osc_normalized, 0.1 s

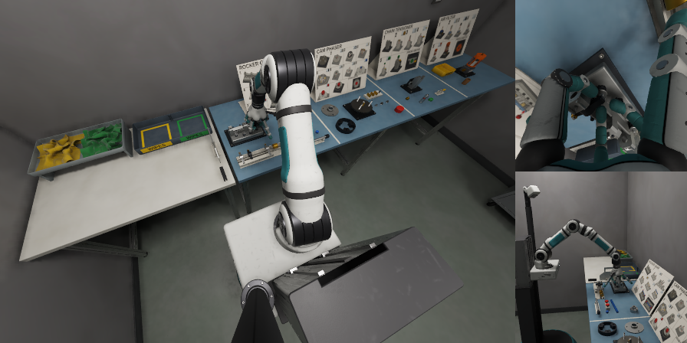R 657 -113 63, 4 3 -100, 0 100 3, 26, tips 0 -21 133, 111 -36 131, 12 17 132, -12 17 133, -113 -37 129. Base. Camera 4 160 783, 46 -20 -87, -39 -92 0

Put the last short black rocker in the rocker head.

[-0.007, -0.001, 0.019, 0.000, 0.000, 0.000, 0.68, 0.000, 0.007, 0.003, 0.000, 0.000, 0.000, -0.006, -0.005, -0.001, -0.001, -0.007, -0.002, 0.000, 0.000, 0.000, 0.000, 0.000, 0.000]
